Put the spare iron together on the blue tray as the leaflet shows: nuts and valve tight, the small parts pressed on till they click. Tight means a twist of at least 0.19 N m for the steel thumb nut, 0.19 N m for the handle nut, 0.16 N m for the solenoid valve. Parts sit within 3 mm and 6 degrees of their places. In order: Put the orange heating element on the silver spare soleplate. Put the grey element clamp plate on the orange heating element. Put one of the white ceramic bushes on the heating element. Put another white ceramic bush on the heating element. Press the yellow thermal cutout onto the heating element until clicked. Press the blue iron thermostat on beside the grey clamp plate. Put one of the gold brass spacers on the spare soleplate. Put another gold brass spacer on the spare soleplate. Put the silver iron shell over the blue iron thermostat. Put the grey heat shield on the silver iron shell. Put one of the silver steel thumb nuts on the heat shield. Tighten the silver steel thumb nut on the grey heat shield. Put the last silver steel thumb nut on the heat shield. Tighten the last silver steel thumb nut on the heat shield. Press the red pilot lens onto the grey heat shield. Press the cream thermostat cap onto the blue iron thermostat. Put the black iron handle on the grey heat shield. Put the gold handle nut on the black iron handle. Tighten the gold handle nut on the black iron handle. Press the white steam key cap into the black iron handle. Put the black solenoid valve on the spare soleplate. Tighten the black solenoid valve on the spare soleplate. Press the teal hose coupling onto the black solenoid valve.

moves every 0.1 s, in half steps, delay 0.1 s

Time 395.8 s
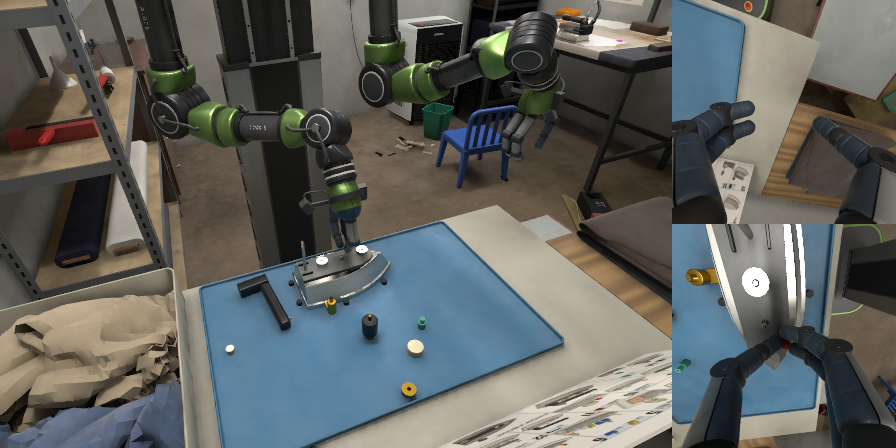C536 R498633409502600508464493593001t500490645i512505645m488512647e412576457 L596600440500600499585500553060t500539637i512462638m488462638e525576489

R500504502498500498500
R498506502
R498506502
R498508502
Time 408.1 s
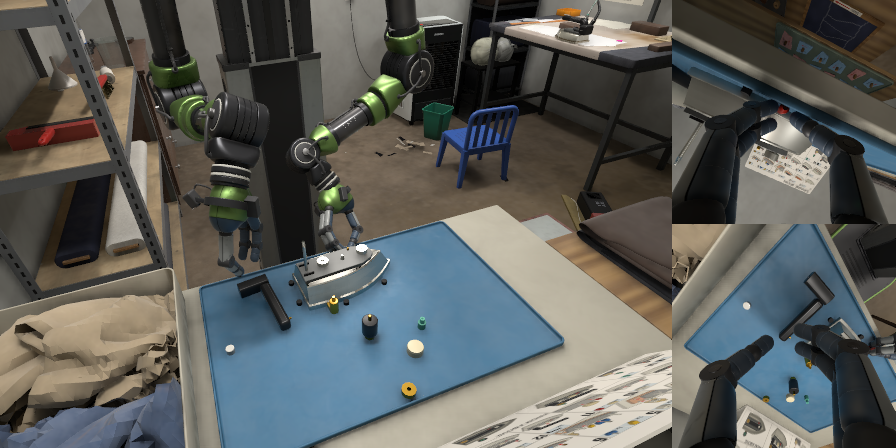C536 R453615378500600500525500597022t500480646i512519647m488519647e411576465 L498649425514561422585533541012t500515645i512485647m488485647e540574505

hold
Lt500497501i500505500m500506500
L498502498
Li500506500m500506500
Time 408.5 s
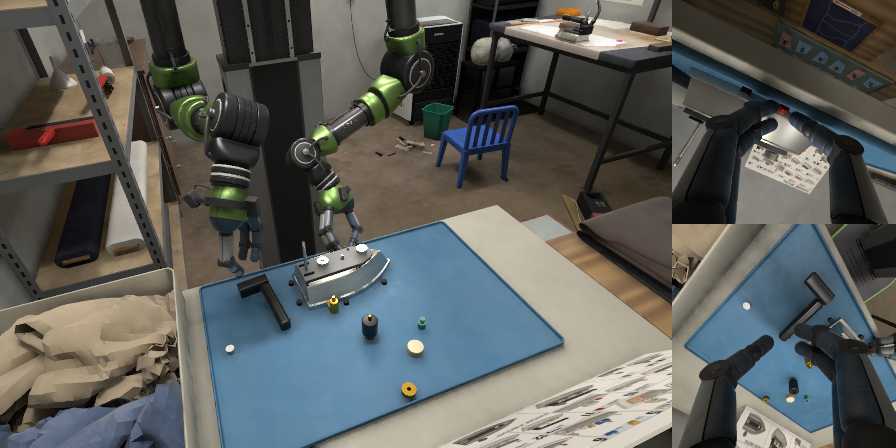C536 R453615378500600500525500597022t500480646i512519647m488519647e411576465 L498649425514561422585533541007t500513645i512488647m488489647e540574505

Lt500496501i500506500m500506500
L498502498t500499499i500501499m500501499
Lt500495497i500503498m500503498
Lt500491496i500506497m500505497
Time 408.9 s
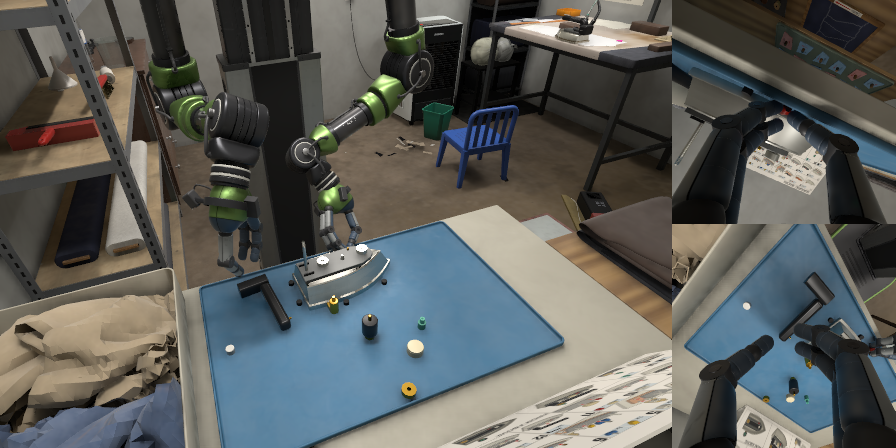C536 R453615378500600500525500597022t500480646i512519647m488519647e411576465 L498649425513561422585534541003t500512645i512490646m488493646e540574505

Lt500490496i500508497m500506497
hold
Li500509497m500503499
L498500500
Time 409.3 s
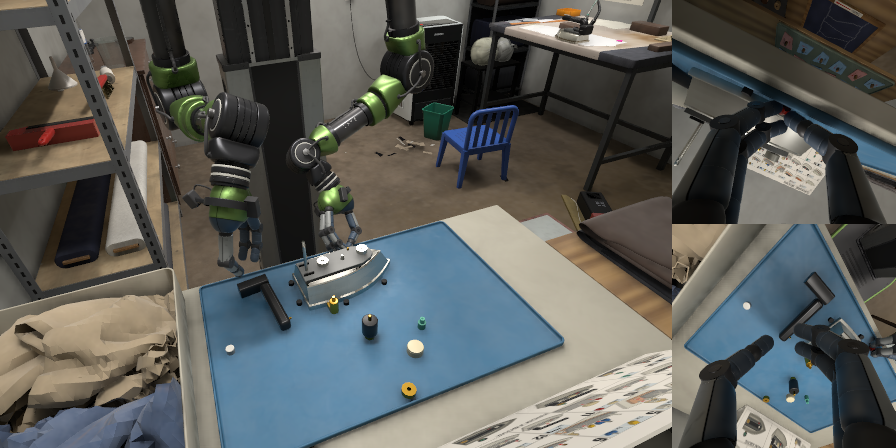C536 R453615378500600500525500597022t500480646i512519647m488519647e411576465 L498649425513561422585534541000t500509644i512490646m488498644e540574505

L498498500
L498494502
L498490502
L498486502t500497499i500508497m500499500
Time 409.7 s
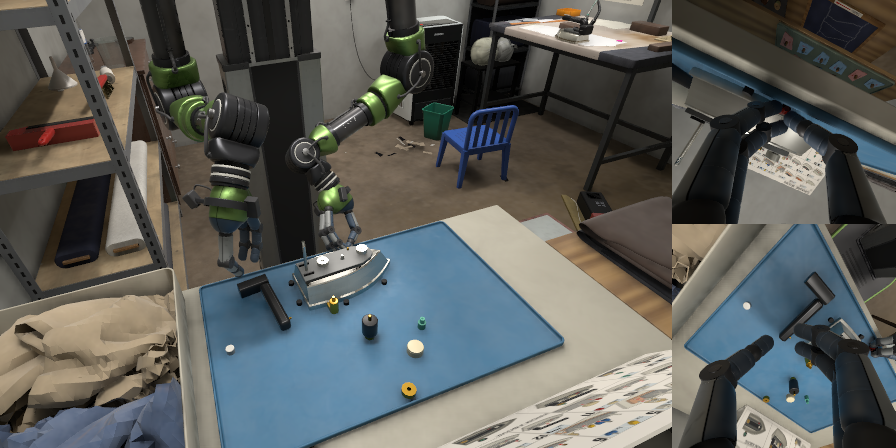C536 R453615378500600501525500597022t500480646i512519647m488519647e411576465 L497648425513561422585534541000t500508644i512489647m488498644e540574505

L498484502t500499500i500506498m500498501
L500488502
hold
hold
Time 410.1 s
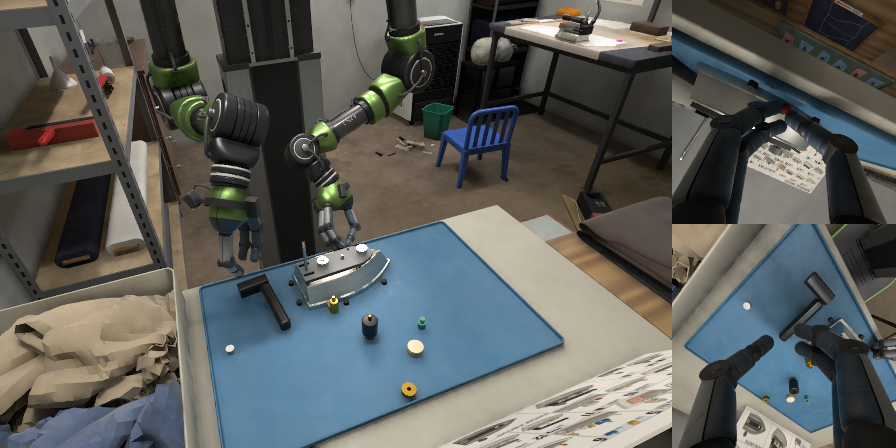C536 R453615378500600500525500597022t500480646i512519647m488519647e411576465 L497646425513561422585534541000t500510645i512490647m488497645e540574505

hold
L512496505
L523492508500502500500
L533490513508508497500
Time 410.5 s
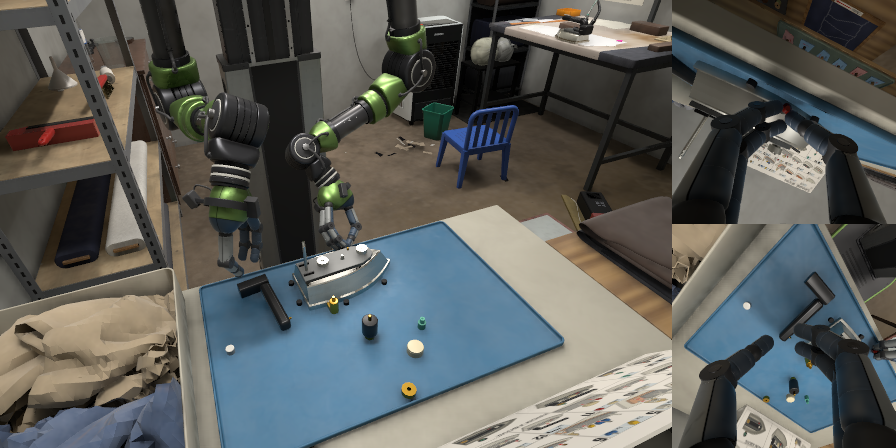C536 R453615378500600501525500597022t500480646i512519647m488519647e411576465 L500645426513561422585533540000t500509645i512491646m488497645e542573506

L537490513517516494500
L539490514527522490500t500497499
L541490510531524489500t500496499i500502500m500501500
L490500499494494501500t500496498i500502499m500502499
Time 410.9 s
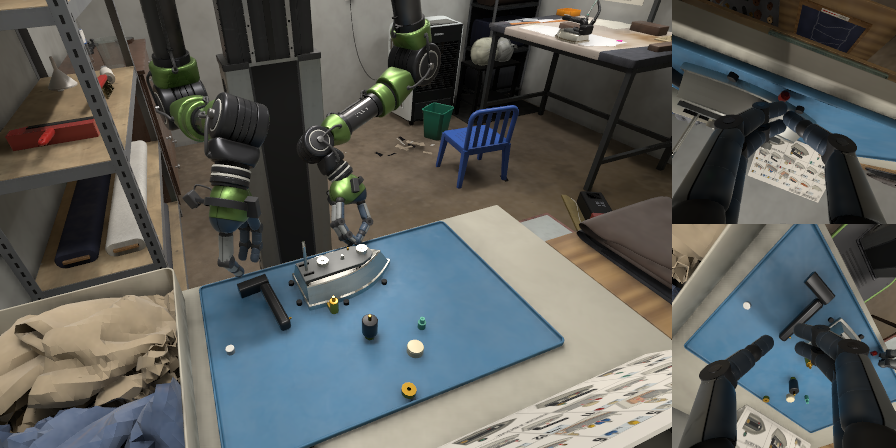C536 R453615378500600500525500597022t500480646i512519647m488519647e411576465 L506644427507572431591523534000t500506644i512495645m488496645e545571513

L476504496
Li500502499m500503499
hold
Li500502500
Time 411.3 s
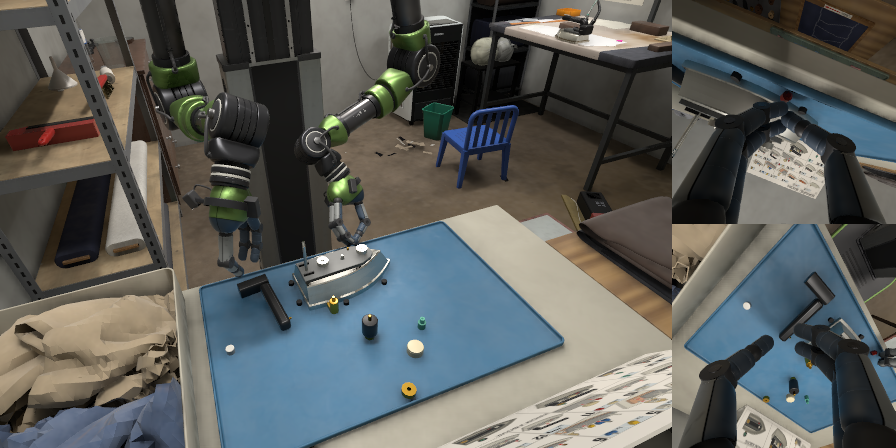C536 R453615378500600501525500597022t500480646i512519647m488519647e411576465 L503645427511565425588529538000t500506643i512496645m488497645e544572510

L500500504496502504500m500502500
L499500506487504509500t500501500i500498500m500498500
L499502508478506516500t500506501i500493501m500493501
L499500510474506522500t500508502i500491501m500490501
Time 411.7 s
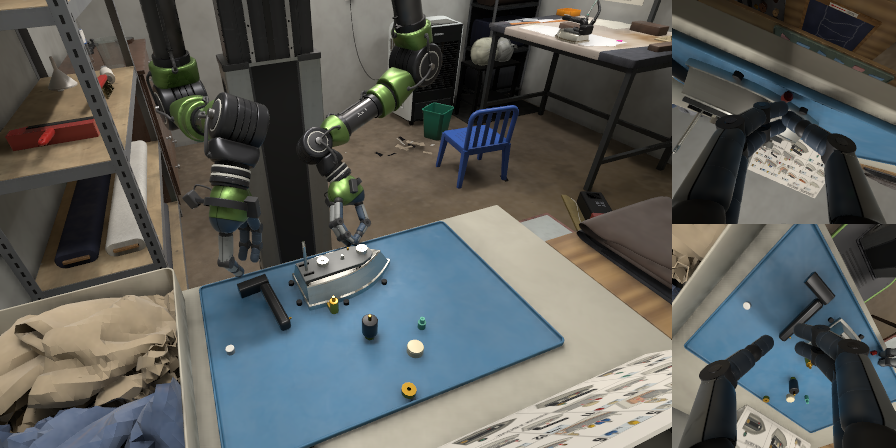C536 R453615378500600500525500597022t500480646i512519647m488519647e411576465 L503645427507561421587535535000t500508644i512494645m488495645e547571511

L499500510476506522500i500492502
L499498506483504514500m500495501
L500500504
hold
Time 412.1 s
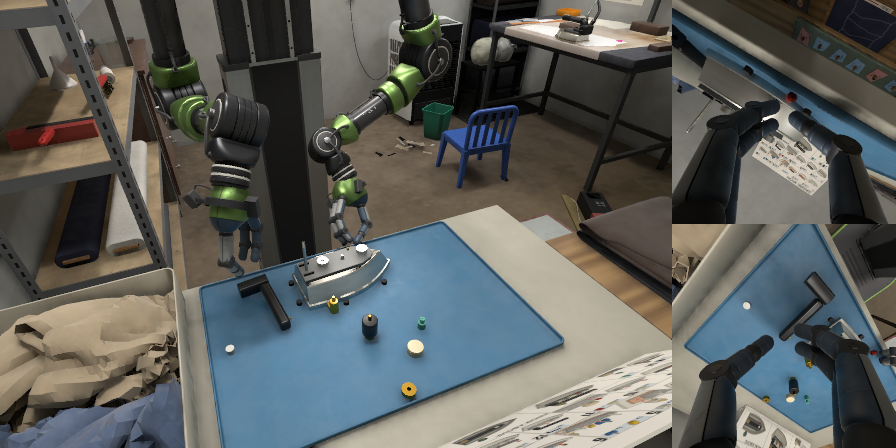C536 R453615378500600500525500597022t500480646i512519647m488519647e411576465 L502645428499552414584547528010t500514645i512487647m488487646e552569512

hold
hold
L499506494506498501500
L499514486512498501500
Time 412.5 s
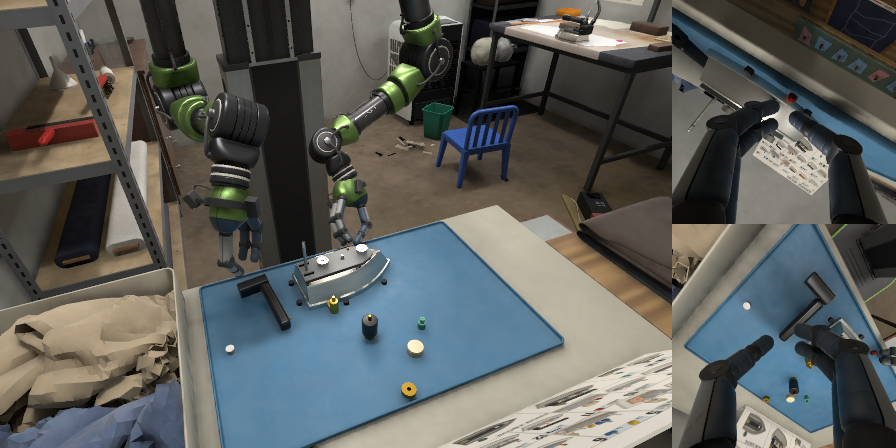C536 R453615378500600500525500597022t500480646i512519647m488519647e411576465 L502645428499552415584547528010t500514645i512487647m488487647e552569512

L497518484
L497520488506498501500
L496514496
L498510500
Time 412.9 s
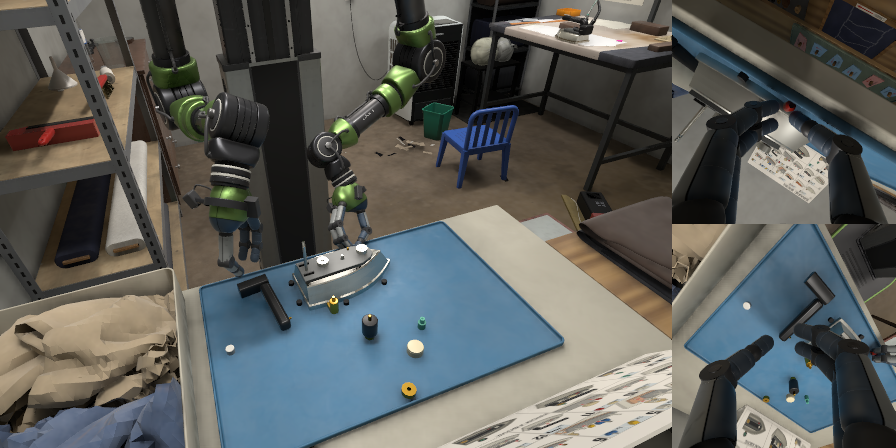C536 R453615378500600500525500597022t500480646i512519647m488519647e411576465 L502649425500556417583546531010t500514645i512487647m488487647e548571513

hold
L500504502
Lt500502501
hold
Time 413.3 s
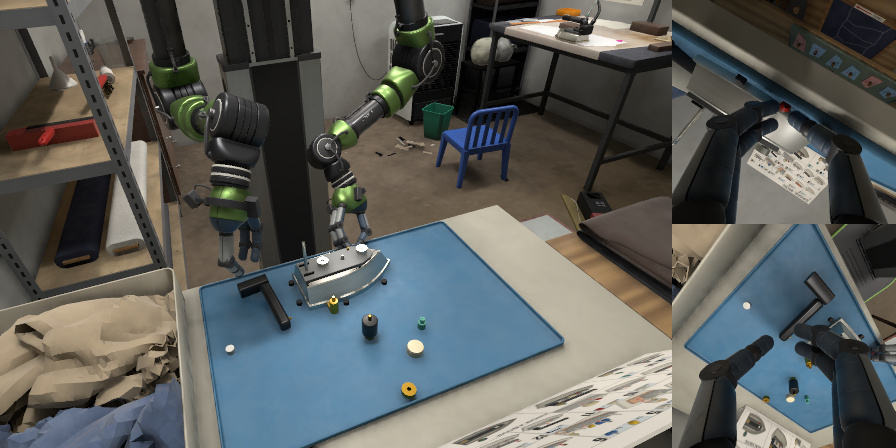C536 R453615378500600500525500597022t500480646i512519647m488519647e411576465 L502649425500557418583546531009t500513645i512486647m488487647e548571513

L498504500t500503501
hold
Lt500503501
hold
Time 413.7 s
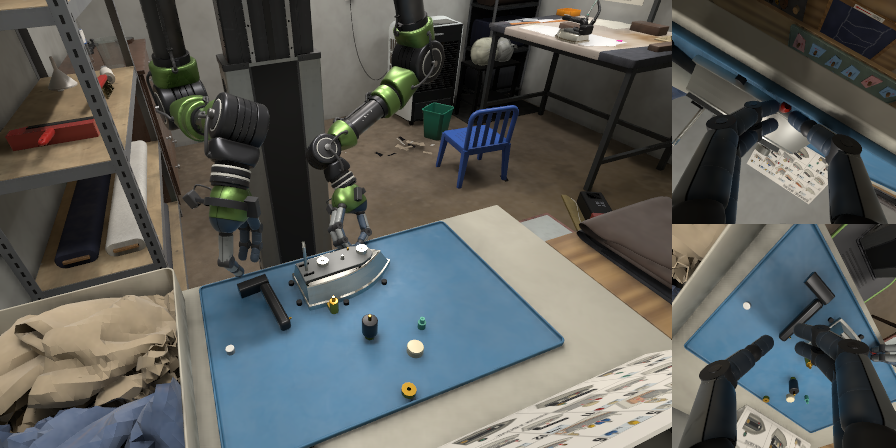C536 R453615378500600500525500597022t500480646i512519647m488519647e411576465 L502649425500557418583545532009t500513645i512486647m488487647e547571513

Lt500504501
Lt500501501i500501500
L498502502506494501500t500497499i500504499m500503499
L496502502512490499500t500493498i500506498m500506498
L494502499510490499500t500491496i500508497m500508497
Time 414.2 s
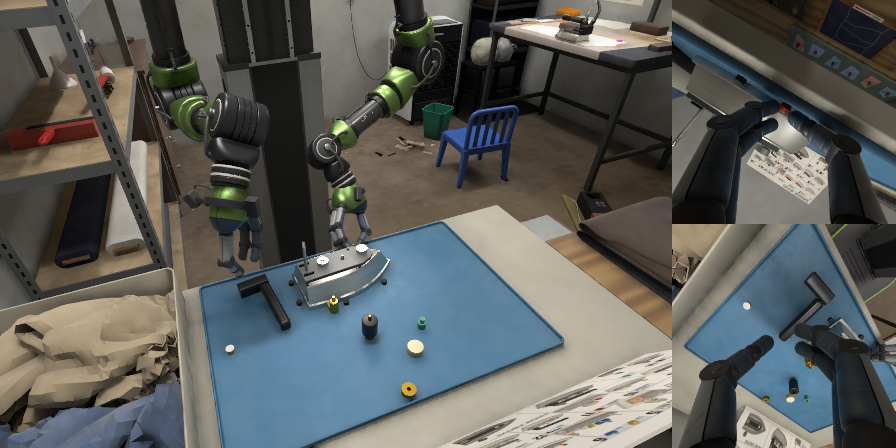C536 R453615378500600500525500597022t500480646i512519647m488519647e411576465 L502649425501559419583545534006t500512645i512488647m488488646e546571512

L498502500t500502501i500501500m500499501
Lt500505502i500500501
Lt500507503m500496502
Li500501500
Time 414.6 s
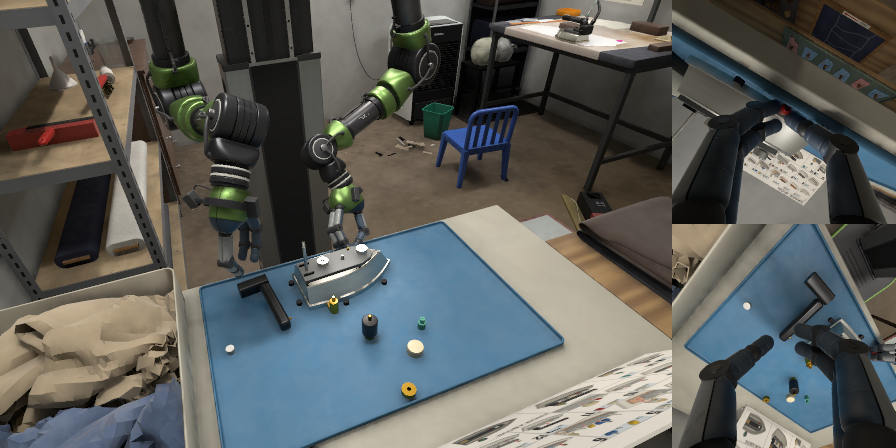C536 R453615378500600500525500597022t500480646i512519647m488519647e411576465 L502649425505561421582543538005t500510645i512488647m488489646e545572511

Lt500505502
Lt500506502i500501499
hold
hold
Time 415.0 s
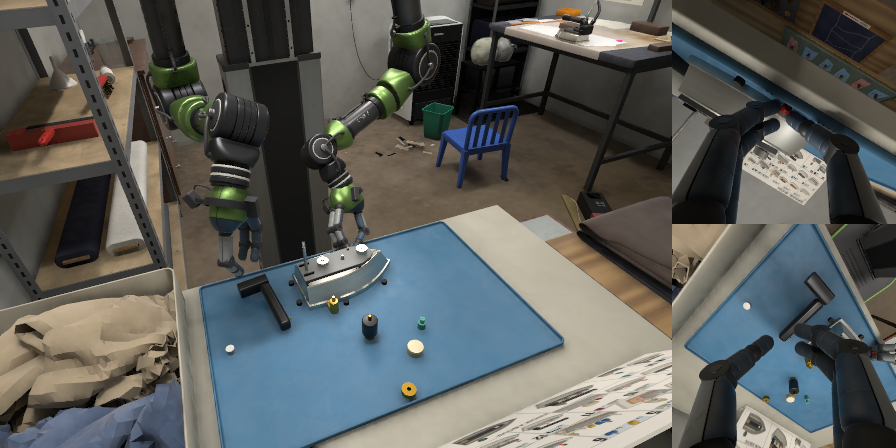C536 R453615378500600500525500597022t500480646i512519647m488519647e411576465 L502649425505561421582543538005t500511645i512488647m488489647e545572511

Lt500503501m500505500
L500504502t500502501
Lt500501501m500505500
Lt500501500m500501499
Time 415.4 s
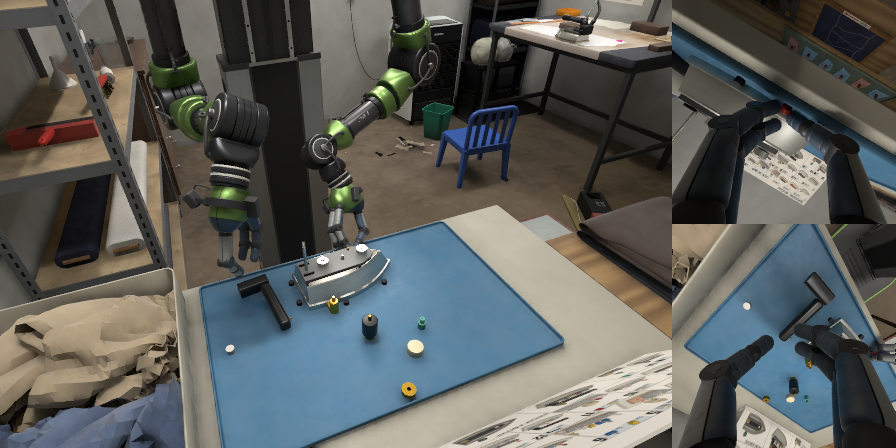C536 R453615378500600500525500597022t500480646i512519647m488519647e411576465 L502649425505561421582543538003t500510645i512488647m488493647e545572511

L500502502t500497499i500505499m500502499
Lt500494497i500508497m500504497
Lt500493497i500509496m500505497
Li500509496
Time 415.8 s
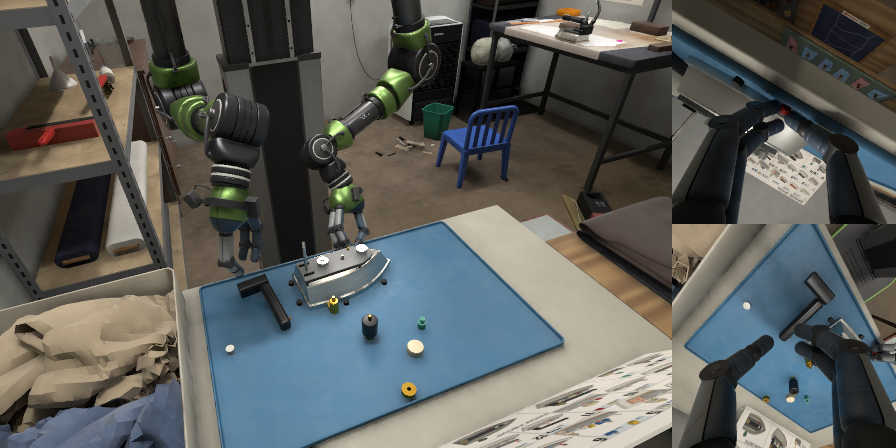C536 R453615378500600500525500597022t500480646i512519647m488519647e411576465 L502649425505561421582543538000t500507643i512488647m488496644e545572511

Li500510496m500503499
Lt500496499
hold
L500498502
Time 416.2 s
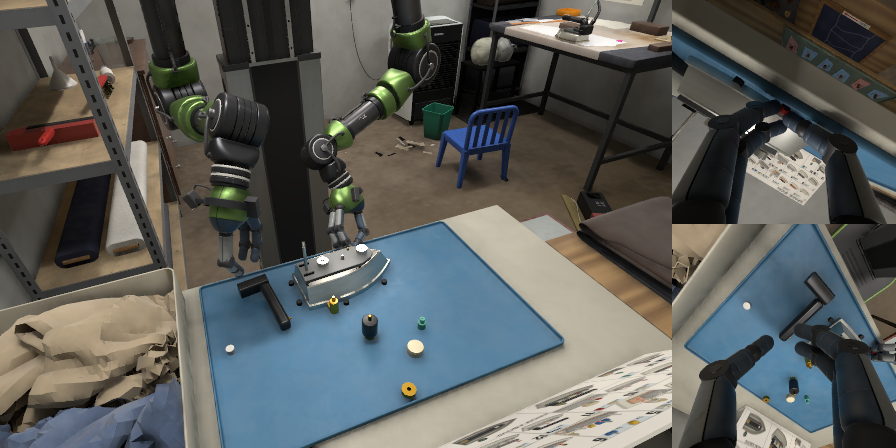C536 R453615378500600500525500597022t500480646i512519647m488519647e411576465 L502649425505561421582543538000t500507644i512488646m488497644e545572511

L500496502
L500494500
L500492500t500498499i500507497m500500501
Lt500499500i500503499m500498501
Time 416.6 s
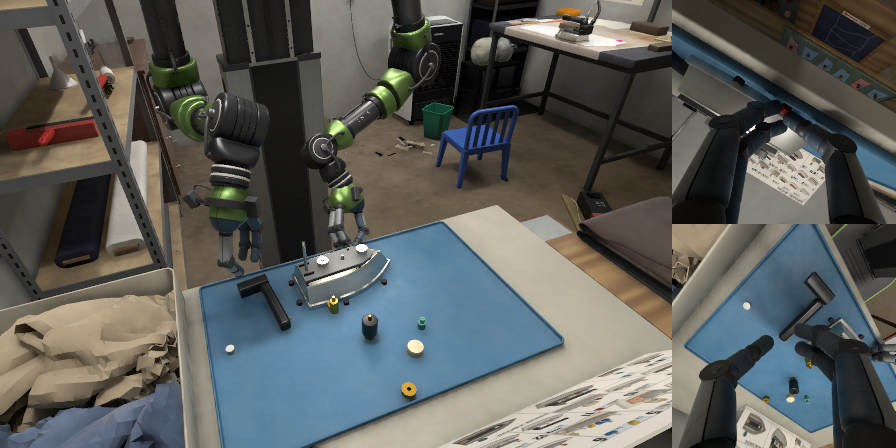C536 R453615378500600500525500597022t500480646i512519647m488519647e411576465 L502649425505561421582543538000t500508644i512490646m488497644e545572512

hold
hold
Li500502500
hold
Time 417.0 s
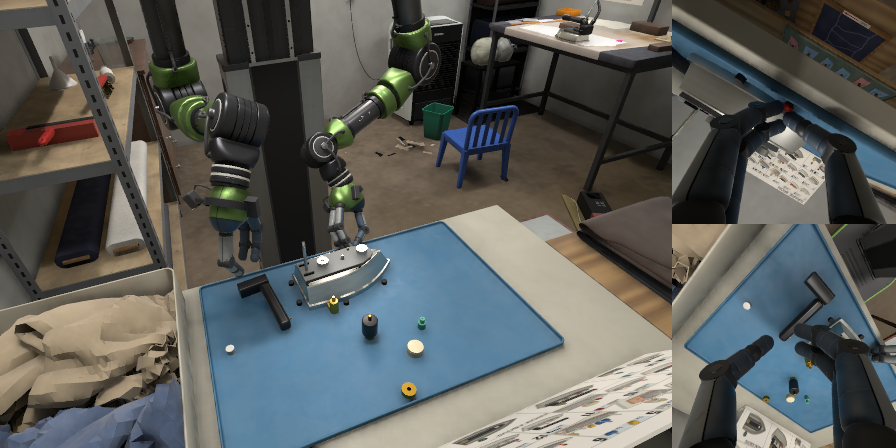C536 R453615378500600500525500597022t500480646i512519647m488519647e411576465 L502648425505561421582543538000t500507644i512491646m488496645e545572512

Lm500501500
hold
Lm500500501
Lt500502501i500500499m500497501
Lt500505501i500498500m500493501
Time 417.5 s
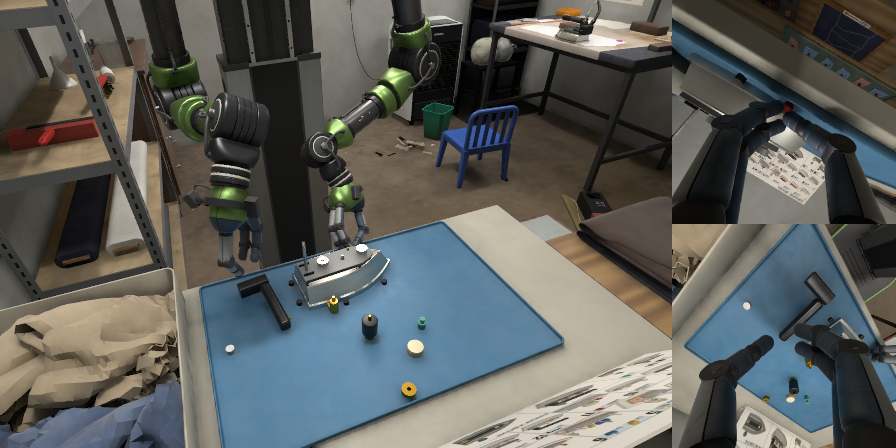C536 R453615378500600500525500597022t500480646i512519647m488519647e411576465 L502648425505561421582543538000t500508644i512491646m488495646e545572512

Lt500506501i500497500m500493500
Lt500505501i500497501m500495501
Lt500504501
L500502502500500498500
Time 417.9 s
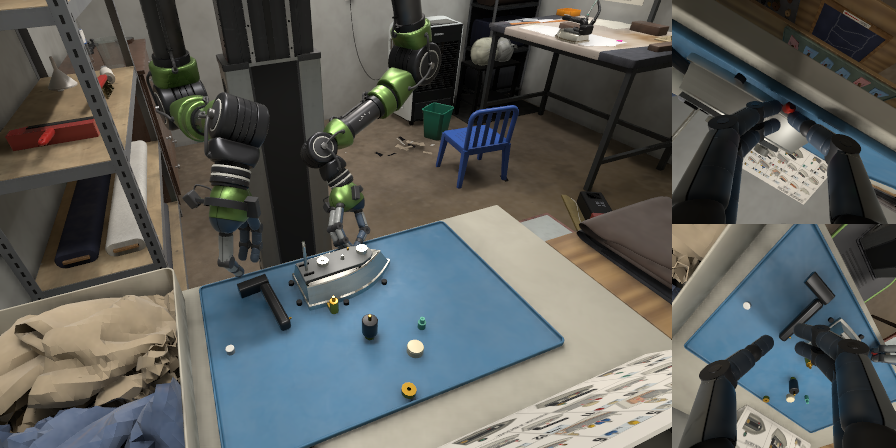C536 R453615378500600500525500597022t500480646i512519647m488519647e411576465 L502648425505561421582543538008t500514646i512488647m488488647e545572512

L500506502503500494500t500501500m500499500
Lt500499500
hold
L498504502500500498500
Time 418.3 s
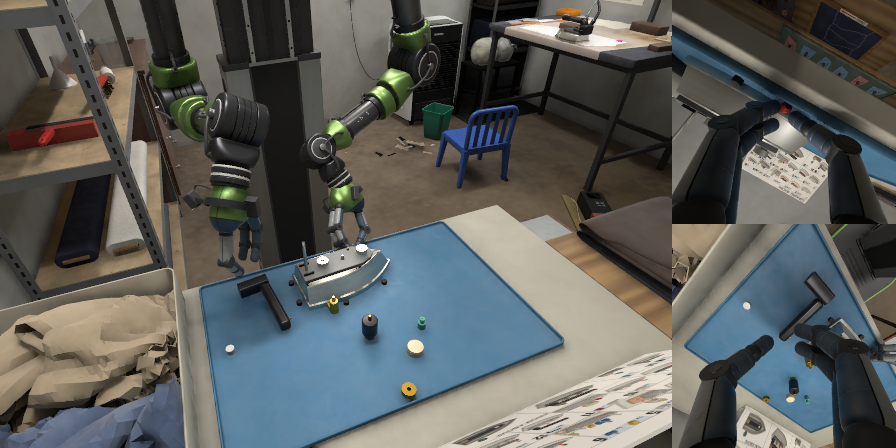C536 R453615378500600500525500597022t500480646i512519647m488519647e411576465 L502649426506562422583540539008t500513645i512488647m488488647e545572511

hold
L498502500
Li500501500
hold
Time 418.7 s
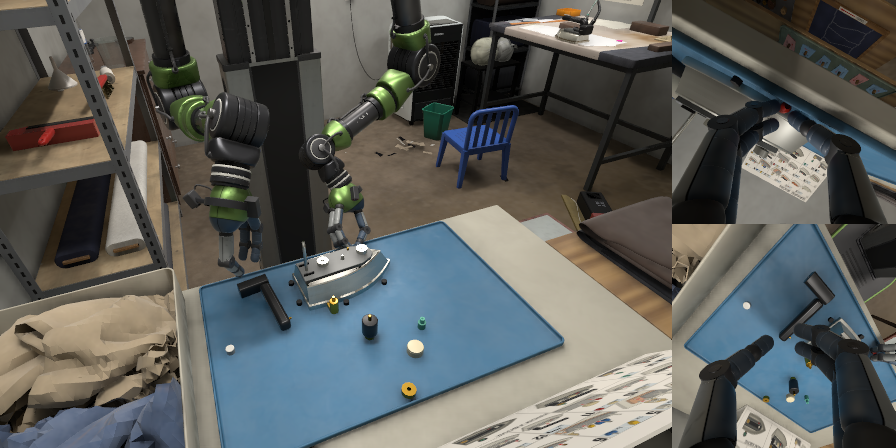C536 R453615378500600500525500597022t500480646i512519647m488519647e411576465 L502649426507562421583540538008t500513645i512487647m488488647e545572511

hold
Lt500495500m500505500
hold
Lt500495500m500506500
Lt500499500m500501500
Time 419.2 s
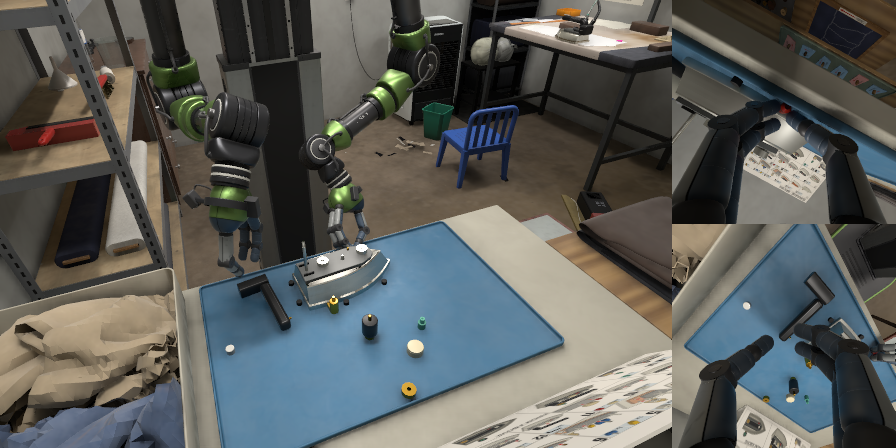C536 R453615378500600500525500597022t500480646i512519647m488519647e411576465 L502649425507562422583540538002t500509646i512487647m488491647e544572510

L500500502t500498499i500504499m500502499
hold
Lt500497499i500506499m500502499
Li500505498
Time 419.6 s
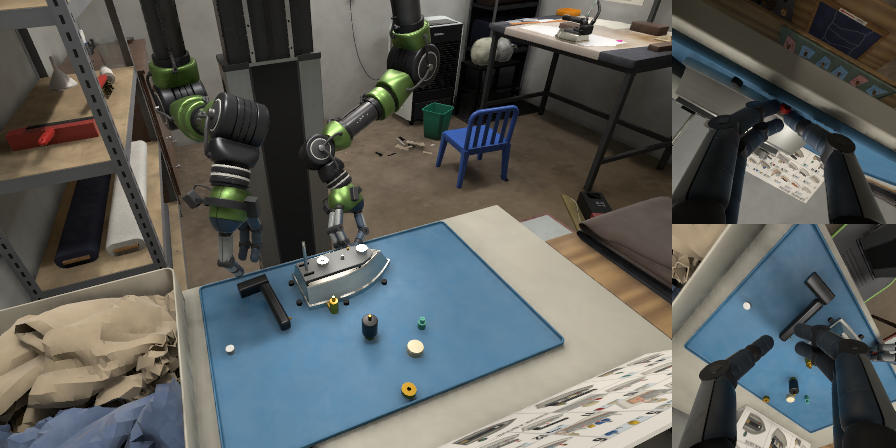C536 R453615378500600500525500597022t500480646i512519647m488519647e411576465 L502649425507562422583540538000t500508645i512488647m488494646e544572511

hold
Li500505498
hold
hold
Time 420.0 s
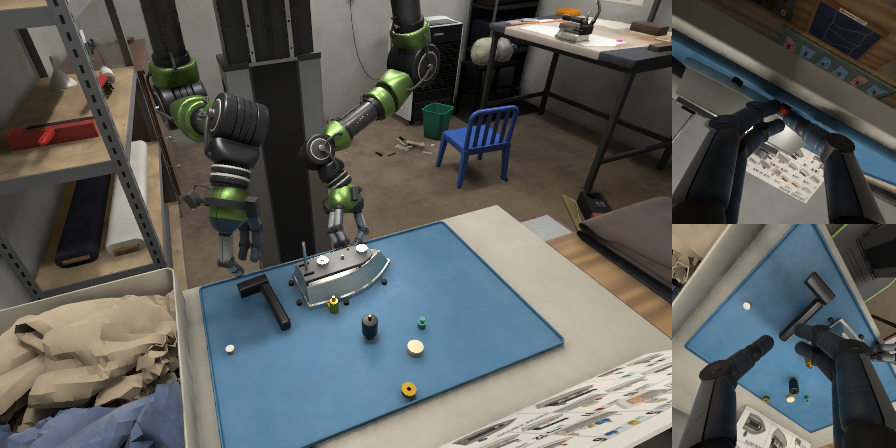C536 R453615378500600500525500597022t500480646i512519647m488519647e411576465 L502649425507562422583540538000t500508645i512488647m488494646e544572511

Lm500501500
Li500506498
L502500502t500497499
L506500503
L510500503
L512500503
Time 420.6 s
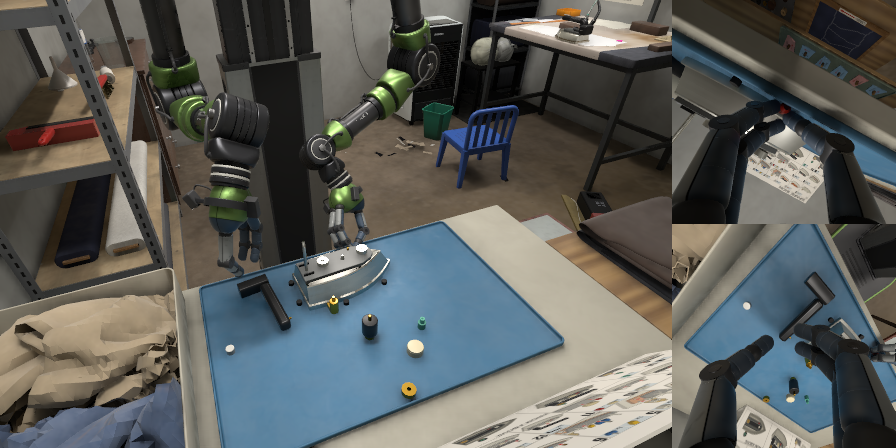C536 R453615378500600500525500597022t500480646i512519647m488519647e411576465 L503649426507562422583540538000t500507645i512488647m488495646e545572511

L516500505
L520500506
L524500506
L524498504
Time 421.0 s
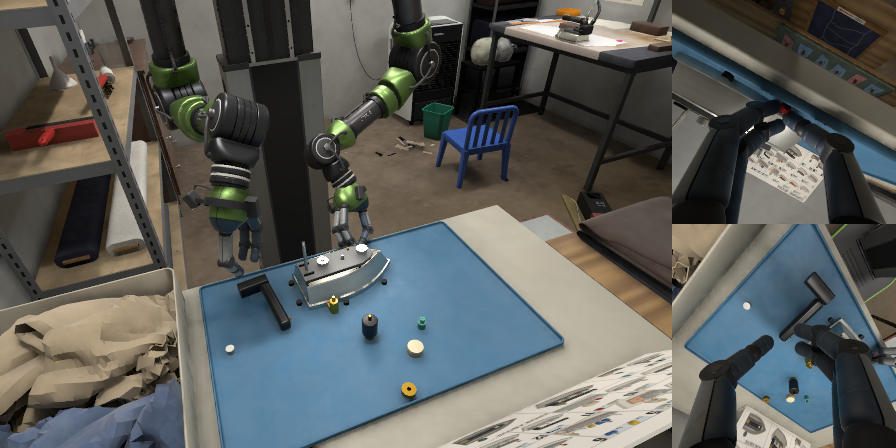C536 R453615378500600500525500597022t500480646i512519647m488519647e411576465 L506649426506562422583540539000t500507645i512488647m488495646e546571513

L524498504
L524498502
L526500502
L524500504
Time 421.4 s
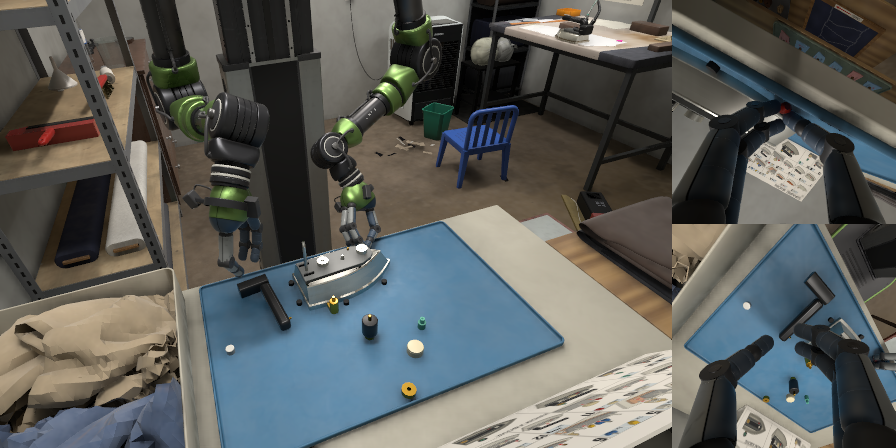C536 R453615378500600500525500597022t500480646i512519647m488519647e411576465 L510649427506562422583540538000t500507645i512488647m488495646e547570517

L524500504
L524500504
L526500502
L526500502
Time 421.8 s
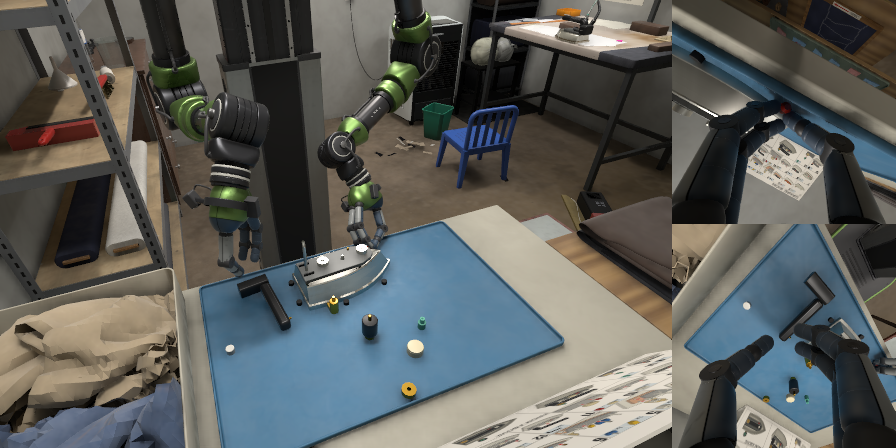C536 R453615378500600500525500597022t500480646i512519647m488519647e411576465 L514649427506562422583540538000t500507645i512488647m488495646e547569521

L522500500
L518500500
L514500501
L510500503
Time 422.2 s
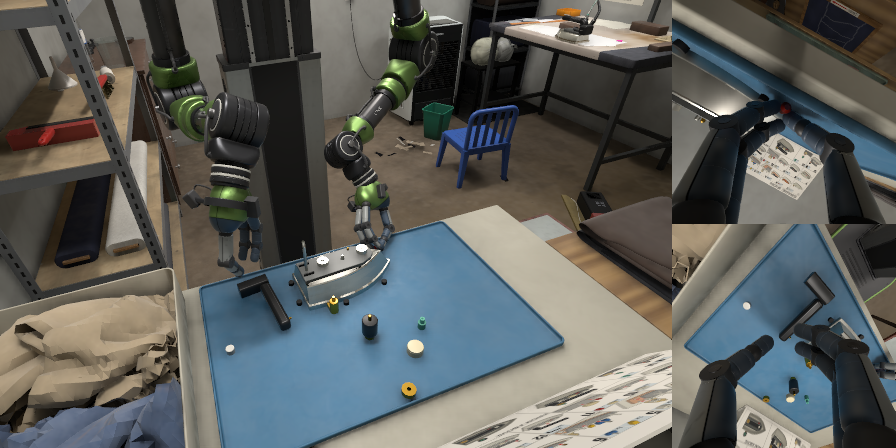C536 R453615378500600500525500597022t500480646i512519647m488519647e411576465 L518649427507562422583540538000t500507645i512488647m488495646e546568524

hold
hold
hold
Lt500498499i500505498
